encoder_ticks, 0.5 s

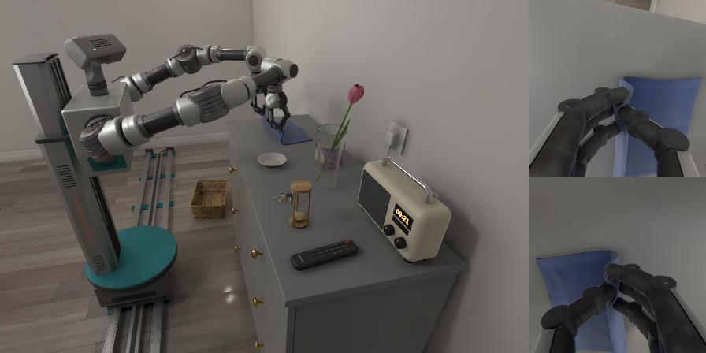R joints 110 17 -103 46 -75 93 28, 712 -152 903, 11 0 -99, -99 0 -11, 3, tips 0 -13 144, 23 -4 143, 0 8 147, -23 0 145. L joints 116 5 -123 42 -54 86 31, 704 66 902, 11 0 -99, 99 1 11, 3, tips 0 9 145, 23 3 144, 0 -11 147, -23 0 146. Torso joints 446. Base. Camera 303 -1292 1375, 25 82 -51, 96 -29 0
3297,2236,880,2569,1199,3104,2368,3,0,-13,144,23,-4,143,0,8,147,-23,0,145,3366,2102,651,2524,1434,3024,2395,3,0,9,145,23,3,144,0,-11,147,-23,0,146,446,0,0,2048

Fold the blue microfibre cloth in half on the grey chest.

3246,2169,871,2408,1163,3017,2280,0,0,1,138,23,-4,143,0,-2,143,-23,-5,143,3292,2044,635,2367,1406,2968,2323,0,0,-5,138,23,4,143,0,0,143,-23,5,143,446,0,0,2048
